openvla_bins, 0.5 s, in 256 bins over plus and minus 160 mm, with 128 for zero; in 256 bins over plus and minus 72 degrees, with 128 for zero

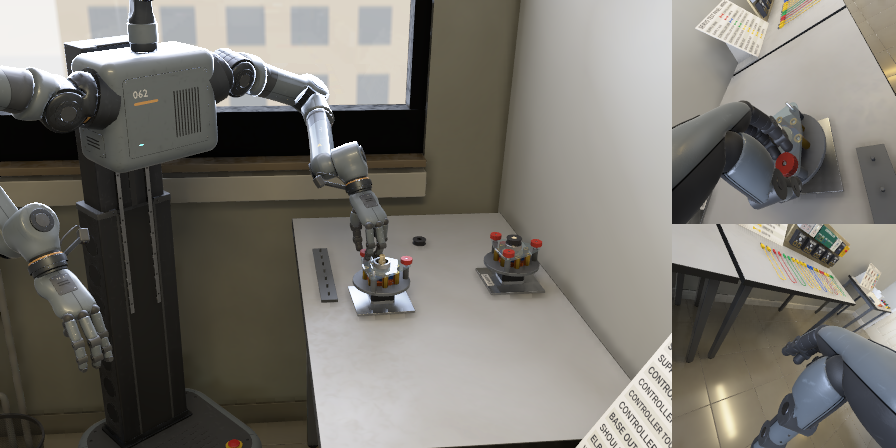R -441 210 1317, -1 92 40, 71 29 -64, 96, tips 17 -13 122, 29 106 123, 6 107 125, -18 107 121. L 69 61 1787, -2 91 41, -53 -36 77, 32, tips 17 -23 123, 26 -71 125, 6 -71 124, -13 -40 67. Base. Camera 883, 1 -92 -40

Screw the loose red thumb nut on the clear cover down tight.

128 128 128 128 128 128 255 128 128 128 128 128 128 128 128 128 128 128 128 129 127 127 128 113 121 85 128 128 128 128 128 128 128 128 128 128 128 128 128 128 128
